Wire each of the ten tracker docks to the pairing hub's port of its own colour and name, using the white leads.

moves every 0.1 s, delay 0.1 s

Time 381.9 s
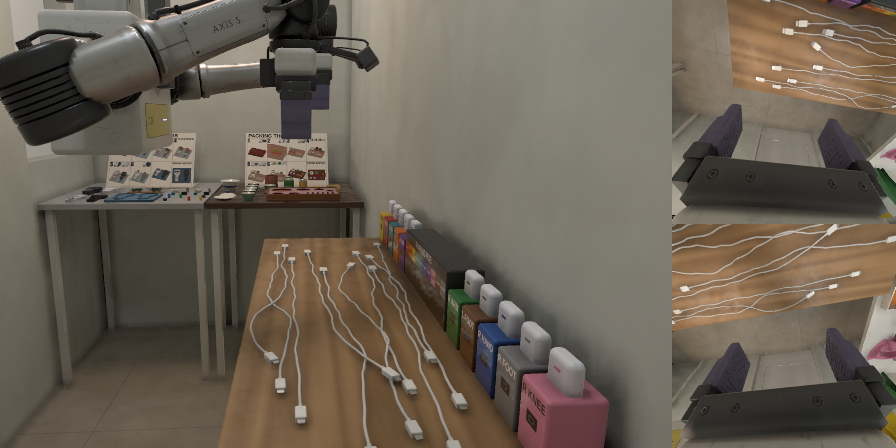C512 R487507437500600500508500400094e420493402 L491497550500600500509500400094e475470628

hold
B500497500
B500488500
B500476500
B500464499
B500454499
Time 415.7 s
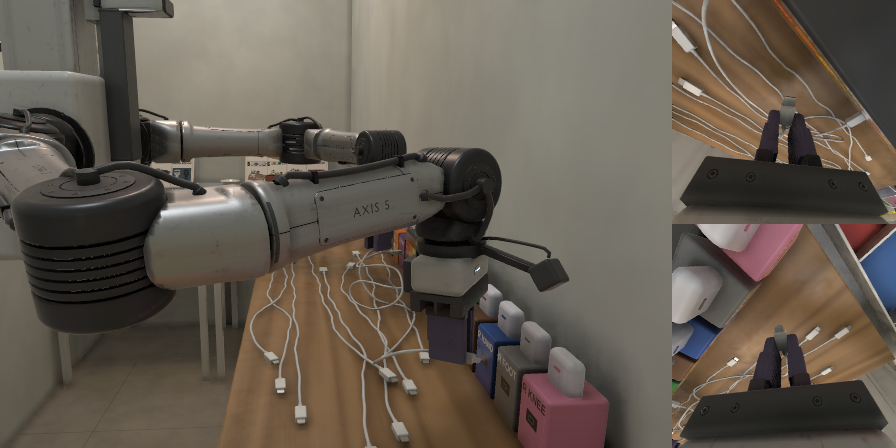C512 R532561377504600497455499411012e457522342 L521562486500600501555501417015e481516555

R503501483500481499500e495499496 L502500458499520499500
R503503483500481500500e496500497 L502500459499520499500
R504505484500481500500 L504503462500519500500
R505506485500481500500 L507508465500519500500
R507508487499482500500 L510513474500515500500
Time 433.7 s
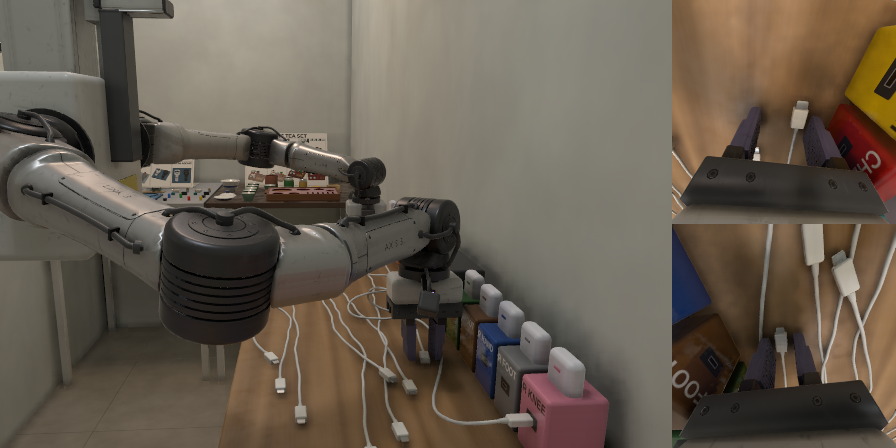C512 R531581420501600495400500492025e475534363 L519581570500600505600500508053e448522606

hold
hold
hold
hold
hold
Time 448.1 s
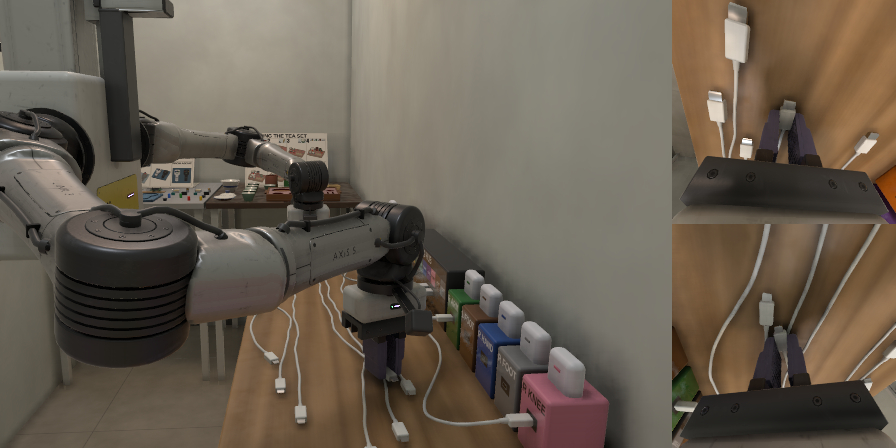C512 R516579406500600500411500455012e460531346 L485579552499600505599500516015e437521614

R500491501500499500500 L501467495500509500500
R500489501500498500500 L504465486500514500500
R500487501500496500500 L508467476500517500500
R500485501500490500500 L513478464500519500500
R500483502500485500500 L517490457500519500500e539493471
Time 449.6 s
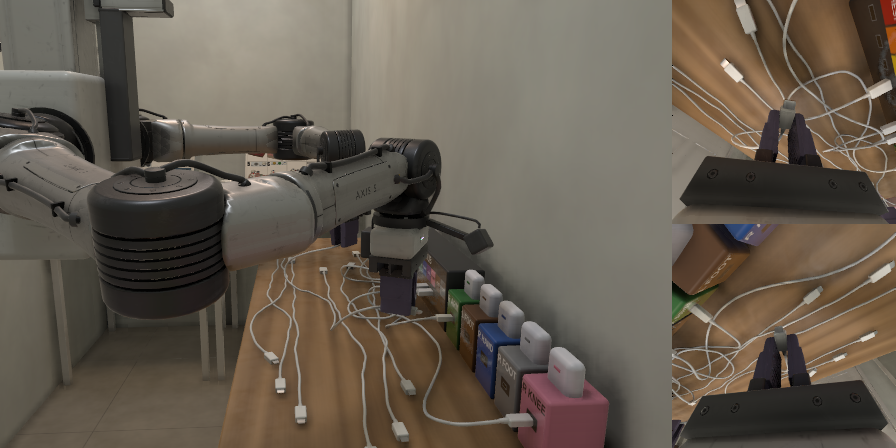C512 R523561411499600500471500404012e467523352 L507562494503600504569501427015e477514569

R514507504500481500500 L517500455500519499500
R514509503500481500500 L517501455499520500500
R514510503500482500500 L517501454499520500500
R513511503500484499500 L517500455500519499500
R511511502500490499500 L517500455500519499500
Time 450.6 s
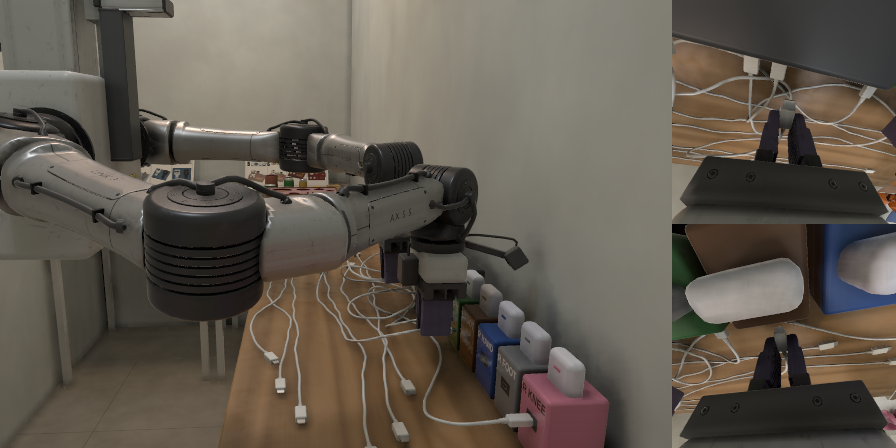C512 R534569414499600500508500400012e473527359 L527567451505600501510500400015e483517522

R501503501 L512515497
R501502500 L507510501
L504505502
hold
R500500500
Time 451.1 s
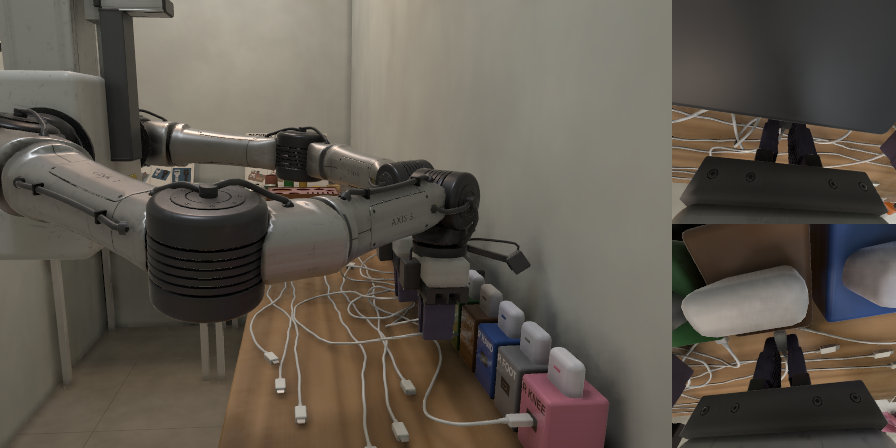C512 R534570414499600500508500400012e473527359 L531572451506600500508500400015e483520519

hold
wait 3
R502499500 L503499500500500501500
R504499500 L506500501
R506501501 L507502501
R506503501 L507504501
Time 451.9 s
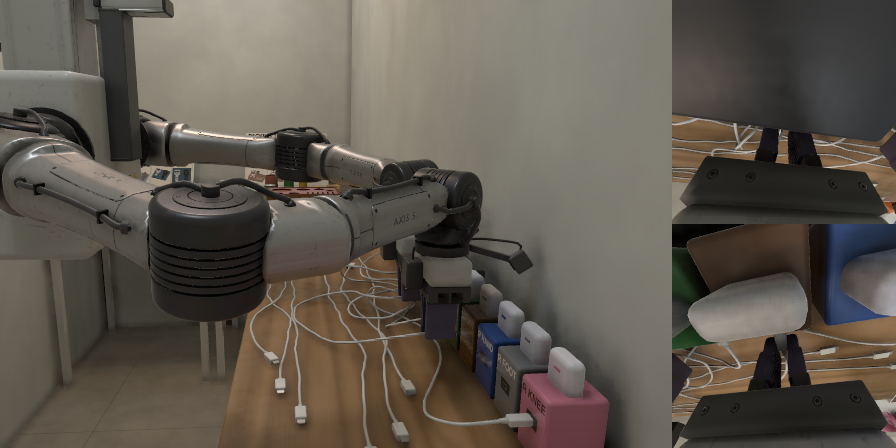C512 R536570414499600500508500400012e474527360 L533572451505600500508500400015e483520518

R505503501 L506503501
R505501500 L506502501
R506499501 L507499501
R508497501e503494503 L508499501
R509497501e503494503 L510498501
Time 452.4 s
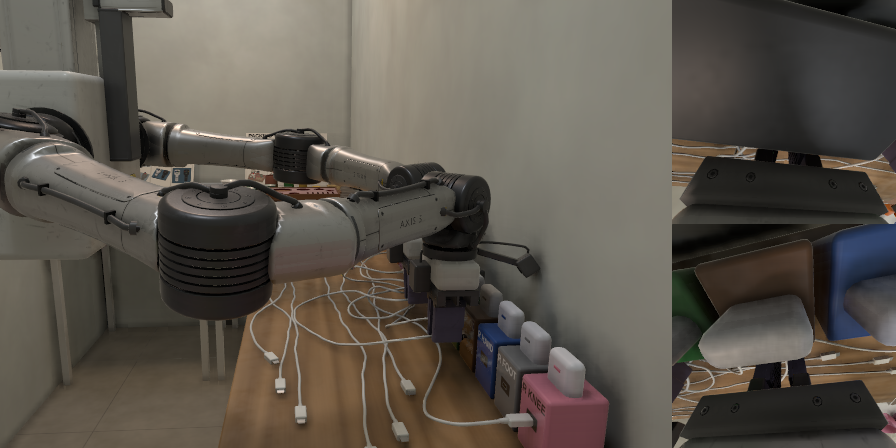C512 R538571414498600500508500400012e476527362 L535573451504600500508500400015e482521515

R511496501e502497503 L511498501
R512496501 L513498501
R513496500 L512498501
L511498501
hold
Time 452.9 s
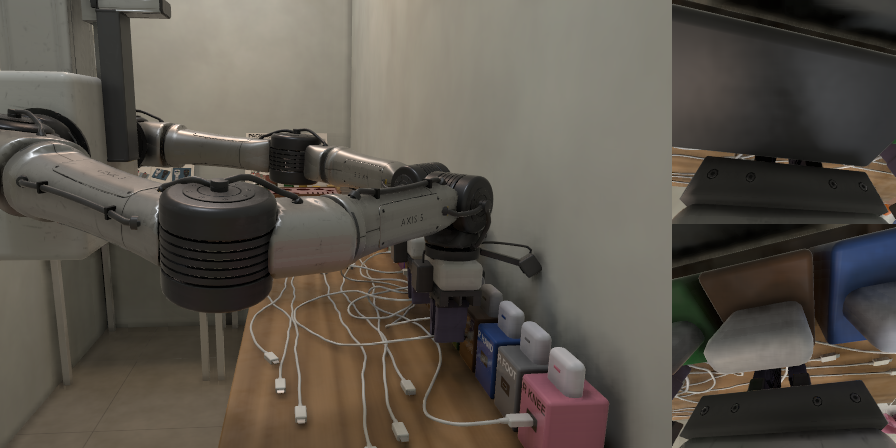C512 R538572414499600500508500400012e476526363 L536573451504600500508500400015e482520513

R507497500 L506499500
R502498500 L502500500
R501499500 L501500500
hold
R501499500
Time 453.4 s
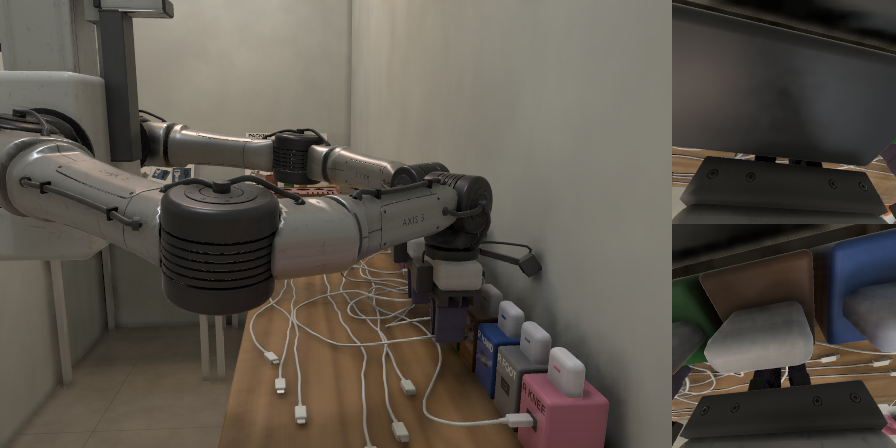C512 R538572414500600500508500400012e475527362 L536573451505600500508500400015e482521514

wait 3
L501500501
L503500501
L506499501
L508499501
L510498501
hold
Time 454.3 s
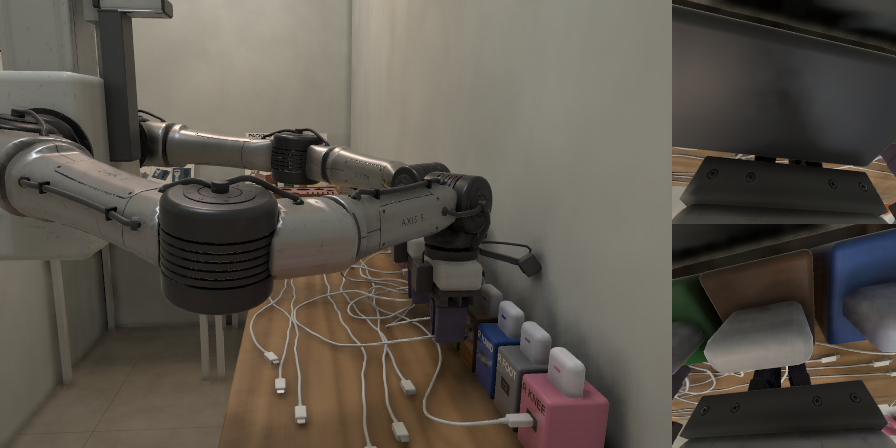C512 R538572414500600500508500400012e476527362 L536573451504600500508500400015e482521513

hold
L505499501
L501500500
L499500500
hold
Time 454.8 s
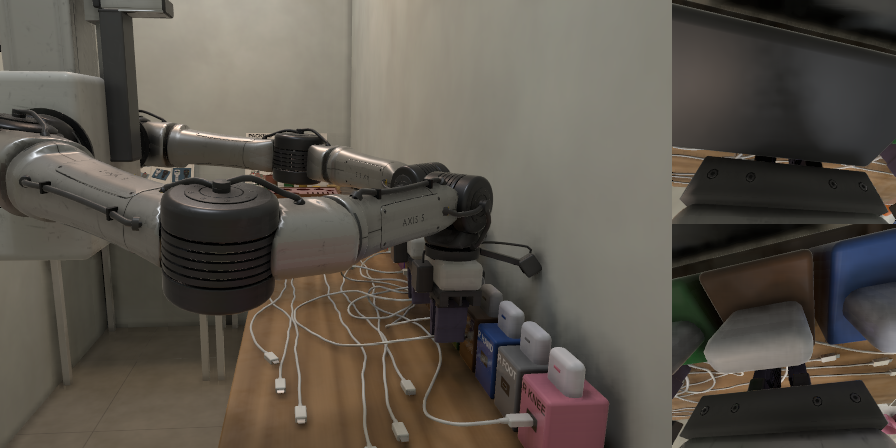C512 R538571414499600500508500400012e475527362 L536573451505600500508500400015e482521515

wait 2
R501499500501500499500
R505498500
R509498500
R511497501 L499500500501500500500
R513496500
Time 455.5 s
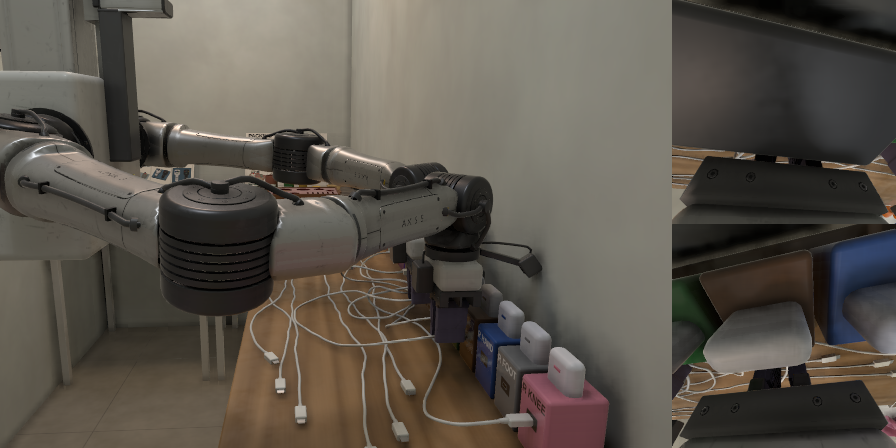C512 R538572414500600501508501400012e476527362 L536573451506600500509500400015e482520515

R513496500
R512496500
R507497500
R503498500
R502498500 L502499500
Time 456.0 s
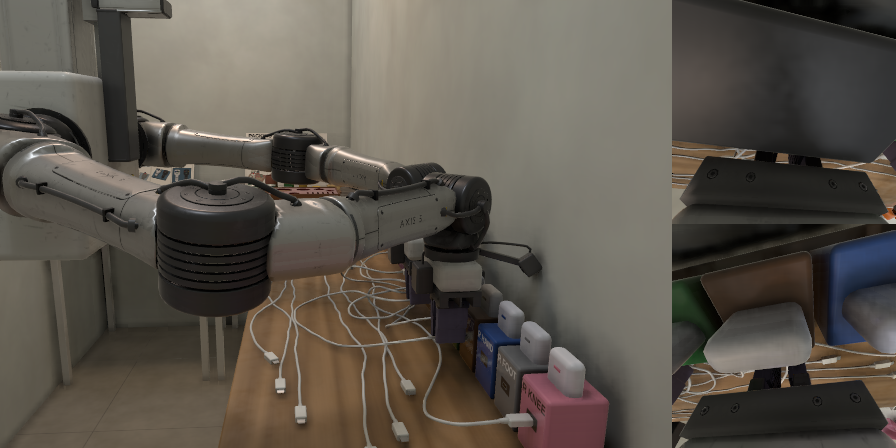C512 R539572414501600501508501400012e475527362 L536573451506600501509501400015e482520515

hold
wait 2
L503499500
L507499501
L511499501
L512498502
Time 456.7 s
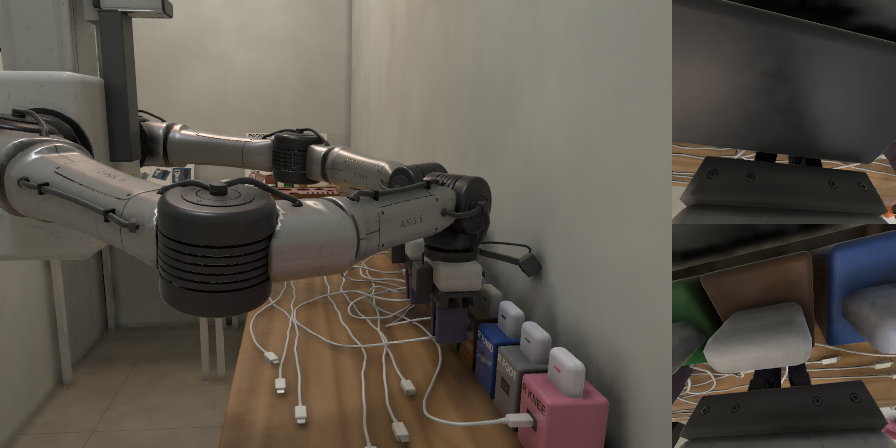C512 R539572414501600501508501400012e475527362 L536573451505600501508501400015e482520513

L512498502
L513498502
L512498502
L508499501
L503500501
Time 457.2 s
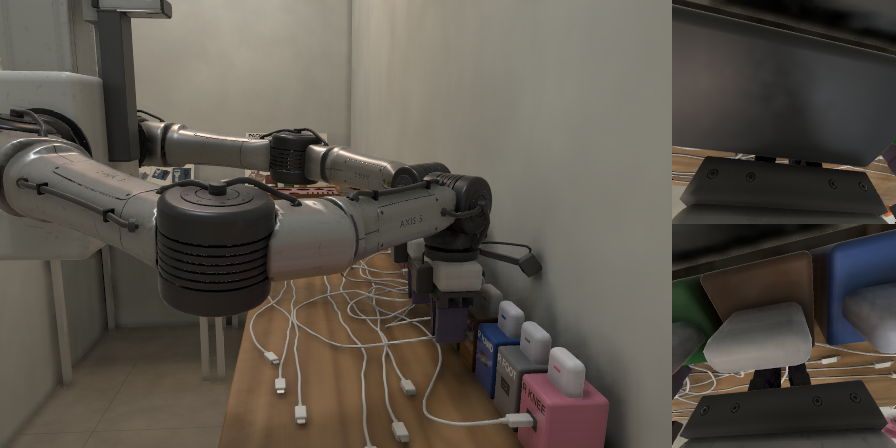C512 R538572414501600501508501400012e475527362 L536573451504600501508501400015e482520513

L502501501
R502498500
hold
hold
R501499500500500500500 L501499500
hold
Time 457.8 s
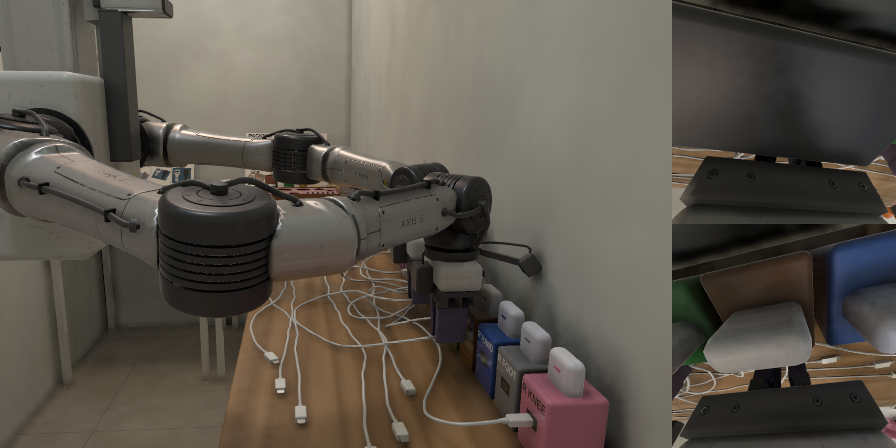C512 R538572414501600501508501400012e475527362 L536573451505600501508501400015e482521514

hold
hold
R501500500
hold
hold
hold
R501500500500500500515 L501500500500500500514
R501500500500500500508 L501500500500500500506
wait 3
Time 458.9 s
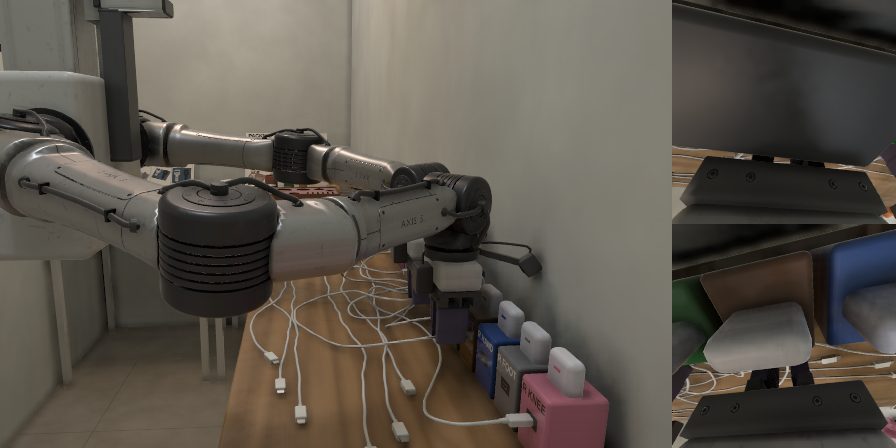C512 R539572414501600501508501400025e475527362 L536573451505600501508500400026e482521514

hold
hold
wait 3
L500499500
R501498501500500501500
R501495501 L501497501
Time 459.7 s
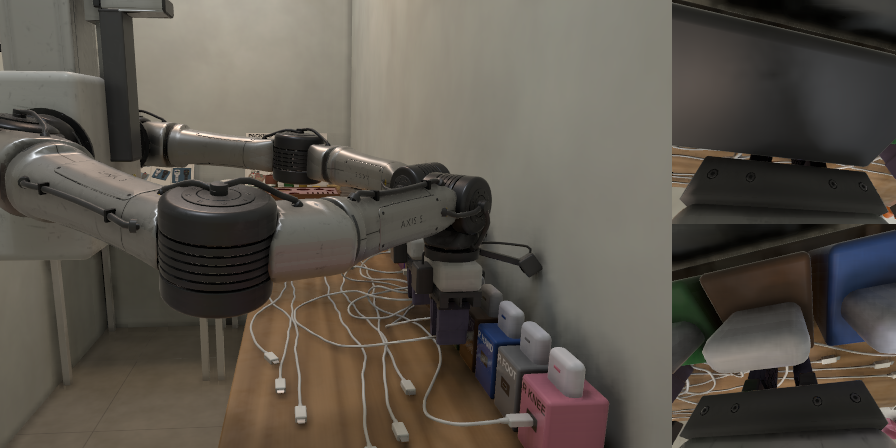C512 R538572414501600501508501400020e475527362 L536573451505600501508501400021e482520514

R500489501 L500490501
R499485500500500501520 L498482502500499499519
R498485499 L494474506500496499500
R497487499499502500500 L490471513500492500500
R497489499499508500500 L486475524500487501500
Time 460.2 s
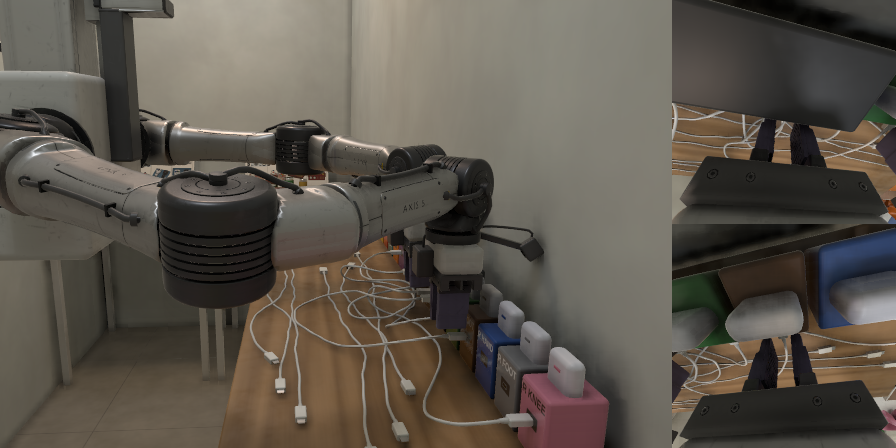C512 R538565414500600500507500400022e475525361 L534563454506600501514500401026e483515520

R497490499500513500500 L484484534500482501500
R497491499500516500500 L485492540500480500500
R496491498500518499500 L487497542500480500500
R496492497499520499500 L489499542500480501500
R495493495499520500500 L492500542500480501500
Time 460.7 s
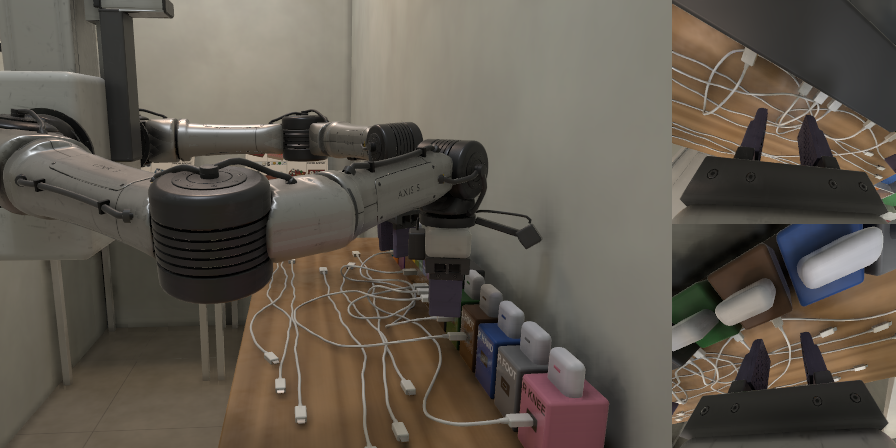C512 R536560413501600499477500403040e474523360 L527558474505600503547500412040e483512544

R493496494500519500500 L493500542500480501500
R492498493500519499500 L494499543500480501500
R492501494499519499500e494496492 L494499542500480500500
R494502493499519500500e495498494 L495500542500480500500
R494502493500519500500e494500493 L494501543500480500500
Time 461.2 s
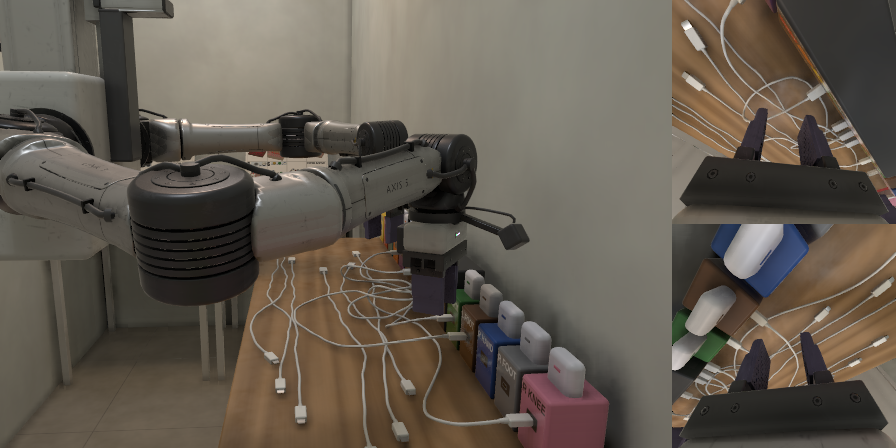C512 R532559409502600498444499417040e471522356 L523557496504600504576500435040e479512564

R493504494500519500500 L493502543500480501500
R493504494500519499500 L492502543500480501500
R493505494499519499500 L493501542500480500500
R494505494499519500500 L494501542501480500500
R494506495500519500500 L494502542501480501500
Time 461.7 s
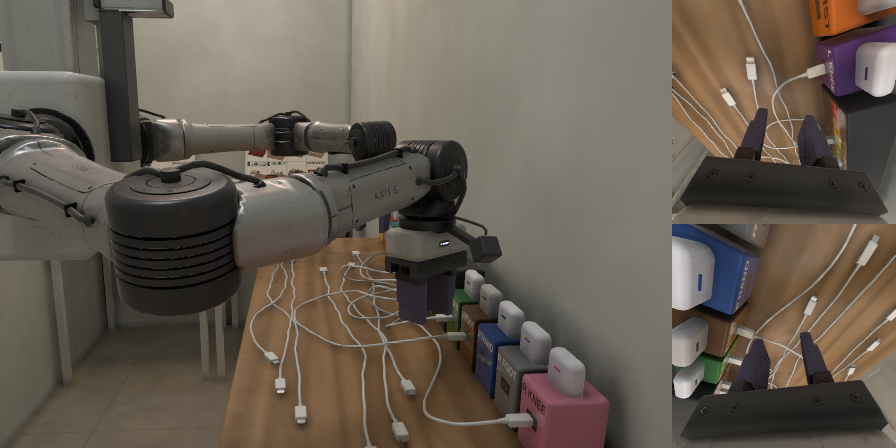C512 R529561406502600497419499442040e468524353 L519558519502600505594500467040e470513583

R494506495500519499500 L493503542500480501500
R494506494499519499500 L493506541500480500500
R494506494499519500500 L493511540500480500500
R493506494500518500500 L493516538500481500500
R493506494500516500500 L494518532500483500500
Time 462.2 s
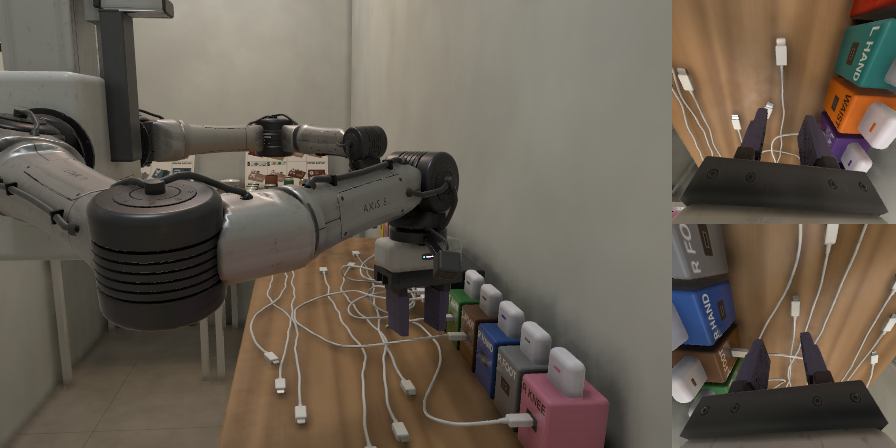C512 R526565403501600496404500473040e465526350 L516563541500600505600500503040e458515597

R494506495500513499500 L495517525500486500500
R495505496500507500500 L497512516500492500500
R496504496 L498506509500497500500
L499502503
L500501501
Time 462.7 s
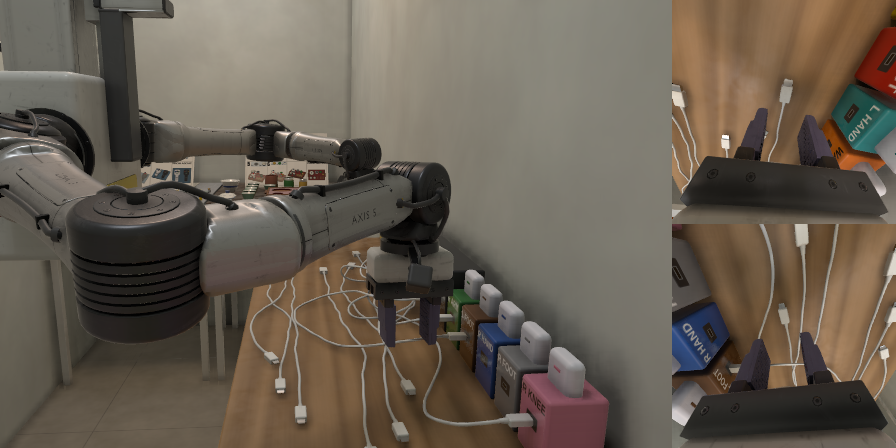C512 R523567401501600495401500485040e463527348 L514568549499600505599500517040e454518602

hold
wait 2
R500506499501500500482 L500506500500499500485
R499512498502499500500 L499512501
R499518498503499500500 L499519502
R499521499503498500500e497504498 L499523502
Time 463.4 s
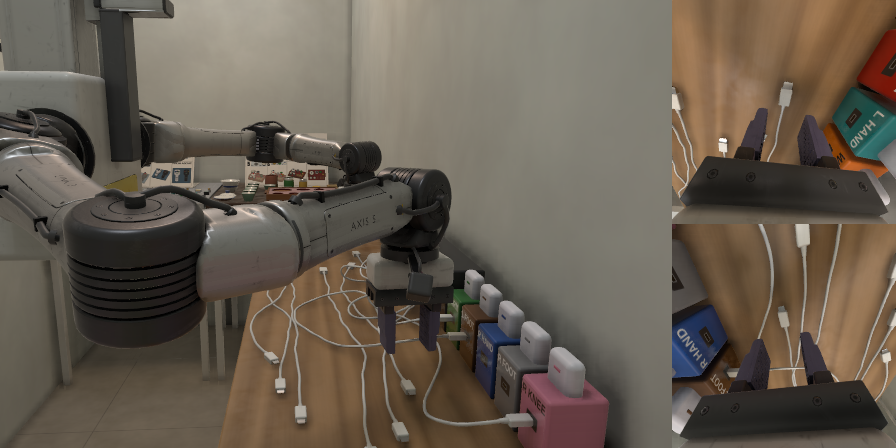C512 R523570401501600497401500484040e462529347 L514571549499600505598500517033e454520602

R499522500 L500523502
R500518499501500500500 L501520501
R500513500 L500514500
R500507500 L500508500e501500499
R500503500 L500503500
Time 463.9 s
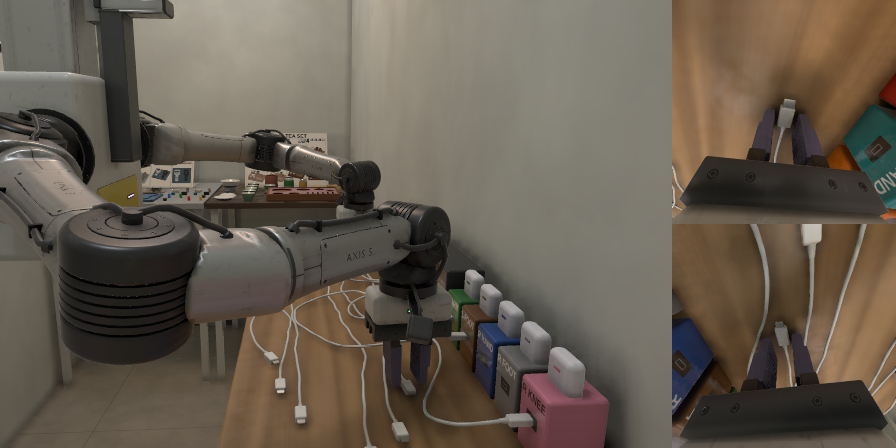C512 R523580400500600500401500483022e461531347 L513581550499600505598500517025e454524601

hold
hold
R500500500500500500478 L500500500501500500475
hold
hold
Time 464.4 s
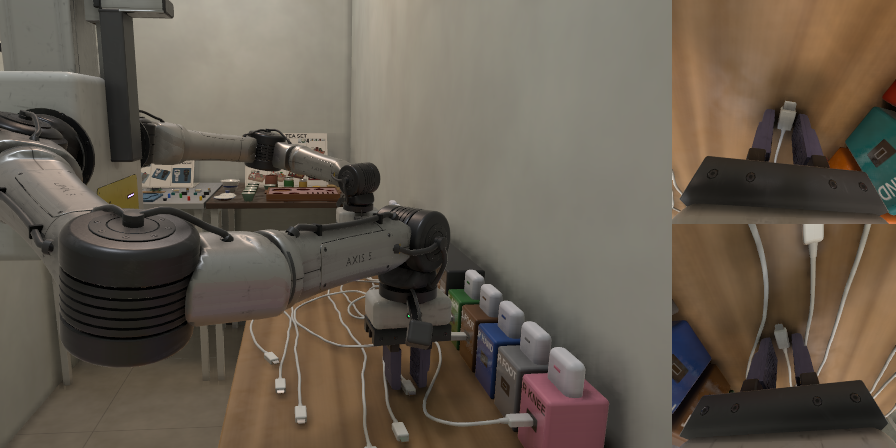C512 R523580400500600500401500483021e461531347 L514582550499600506598500517024e454523601

hold
hold
hold
hold
hold
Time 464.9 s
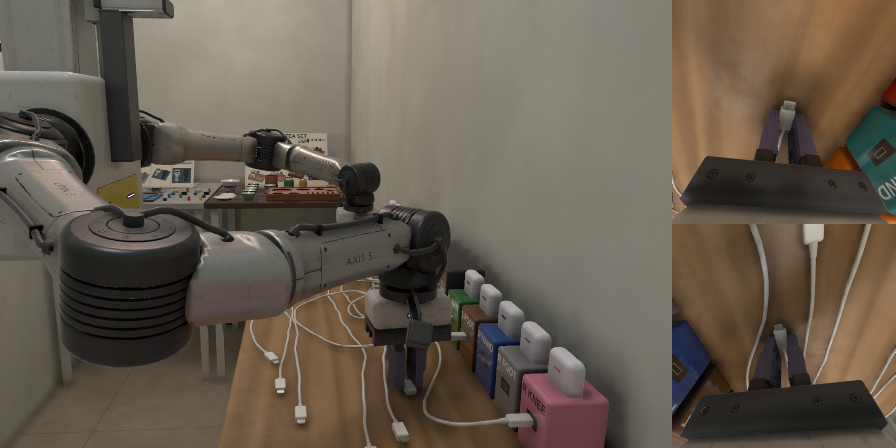C512 R523580400500600500401500483012e461531347 L514582550499600506598500517015e454523601

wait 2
R500493500 L500493500
R500486500500499500500 L500484500
R500484500500498500500 L501475499500504500500
R500487500500495500500 L500470496500509500500
R500488501500490500500 L501468491500514500500
